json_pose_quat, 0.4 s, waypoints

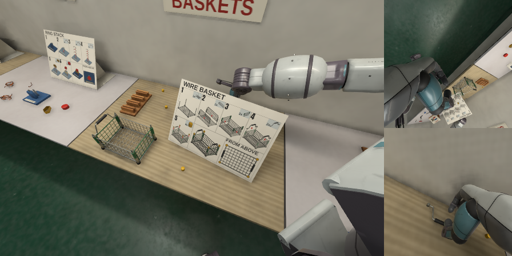R 645 -542 896, 4 3 -100, 61 -80 0, 10, tips 24 37 133, 26 80 135, 8 54 93. L 523 592 1136, 33 -94 3, 5 5 100, 5, tips 24 -40 133, 27 -76 136, 9 -54 93. Base. Head -27 51. Camera 161 -35 1477, 56 -29 -77, -46 -89 0
{"right": {"position": [0.645, -0.542, 0.896], "rotation": [0.009, -0.947, -0.319, -0.023], "gripper": 0.010, "thumb": [0.024, 0.037, 0.133], "index": [0.026, 0.080, 0.135], "middle": [0.008, 0.054, 0.093]}, "left": {"position": [0.523, 0.592, 1.136], "rotation": [0.710, 0.684, 0.137, 0.098], "gripper": 0.005, "thumb": [0.024, -0.040, 0.133], "index": [0.027, -0.076, 0.136], "middle": [0.009, -0.054, 0.093]}, "base": [0.000, 0.000, 0.000], "head": [-0.474, 0.885]}

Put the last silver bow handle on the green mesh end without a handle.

{"right": {"position": [0.644, -0.537, 0.846], "rotation": [0.006, -0.947, -0.319, -0.027], "thumb": [0.024, 0.036, 0.133], "index": [0.026, 0.079, 0.135], "middle": [0.009, 0.054, 0.093]}, "left": {"position": [0.522, 0.592, 1.136], "thumb": [0.024, -0.041, 0.133], "index": [0.026, -0.076, 0.136]}}
